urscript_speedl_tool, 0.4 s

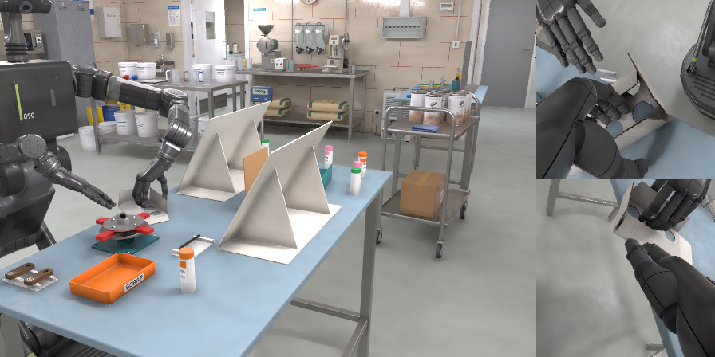R -567 496 1283, -8 100 -3, 93 8 35, 29, tips 55 104 74, 26 143 97, 5 153 102, -17 142 101, -40 124 84. L -366 502 1391, 5 100 2, 84 -5 54, 59, tips 15 -9 125, 21 -84 125, 4 -84 125, -12 -84 122, -28 -87 110. Base. Camera 1380, 0 30 95, 100 1 0

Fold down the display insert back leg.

speedl(in_tool([-0.001, -0.001, 0.000, 0.00, 0.00, 0.00]), a=5) # right
rq_move(178) # right
set_thumb([0.000, 0.000, 0.000]) # right
set_index([0.000, 0.000, 0.000]) # right
set_middle([0.000, 0.000, 0.000]) # right
set_ring([0.000, 0.000, 0.000]) # right
set_little([0.000, 0.000, 0.000]) # right
speedl(in_tool([-0.002, -0.001, -0.005, 0.00, 0.00, 0.00]), a=5) # left
rq_move(121) # left
set_thumb([0.001, -0.006, 0.001]) # left
set_index([0.000, -0.001, 0.000]) # left
set_middle([0.003, 0.028, -0.003]) # left
set_ring([0.000, 0.014, 0.000]) # left
set_little([0.000, 0.010, 0.000]) # left
set_base([0.000, 0.000, 0.000])
